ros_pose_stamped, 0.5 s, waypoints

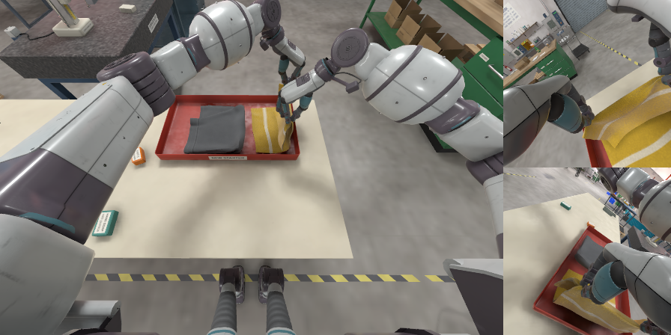R 627 -138 171, 1 0 -100, 0 100 0, 0, tips 20 44 154, 30 62 155, 5 63 155. L 828 -153 167, 0 1 -100, 1 100 1, 0, tips 19 -54 152, 31 -61 154, 5 -56 152. Base. Head 0 62. Camera 176 0 632, 47 0 -88, 0 -100 0
right_pose: {position: {x: 0.6273, y: -0.1381, z: 0.1714}, orientation: {x: -0.002, y: 1.000, z: -0.001, w: 0.003}}
right_gripper: {position: 0.0000}
right_thumb: {thumb_x: 0.0196, thumb_y: 0.0439, thumb_z: 0.1536}
right_index: {index_x: 0.0305, index_y: 0.0615, index_z: 0.1546}
right_middle: {middle_x: 0.0054, middle_y: 0.0625, middle_z: 0.1546}
left_pose: {position: {x: 0.8278, y: -0.1526, z: 0.1669}, orientation: {x: -0.006, y: -1.000, z: -0.003, w: 0.000}}
left_gripper: {position: 0.0000}
left_thumb: {thumb_x: 0.0191, thumb_y: -0.0539, thumb_z: 0.1518}
left_index: {index_x: 0.0305, index_y: -0.0605, index_z: 0.1543}
left_middle: {middle_x: 0.0047, middle_y: -0.0560, middle_z: 0.1517}
base: {forward: 0.0000, left: 0.0000, turn_left: 0.000}
head: {pan: 0.001, tilt: 1.083}

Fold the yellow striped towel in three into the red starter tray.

right_pose: {position: {x: 0.6273, y: -0.1431, z: 0.1674}, orientation: {x: -0.002, y: 1.000, z: -0.001, w: 0.004}}
right_thumb: {thumb_x: 0.0267, thumb_y: 0.0850, thumb_z: 0.1355}
right_index: {index_x: 0.0278, index_y: 0.0355, index_z: 0.1418}
right_middle: {middle_x: 0.0069, middle_y: 0.0496, middle_z: 0.1474}
left_pose: {position: {x: 0.8281, y: -0.1577, z: 0.1635}, orientation: {x: -0.006, y: -1.000, z: -0.003, w: -0.001}}
left_gripper: {position: 0.0004}
left_thumb: {thumb_x: 0.0262, thumb_y: -0.0869, thumb_z: 0.1351}
left_index: {index_x: 0.0278, index_y: -0.0350, index_z: 0.1416}
left_middle: {middle_x: 0.0068, middle_y: -0.0499, middle_z: 0.1478}
base: {forward: -0.0001, left: 0.0002, turn_left: 0.000}
head: {pan: -0.001, tilt: 1.082}
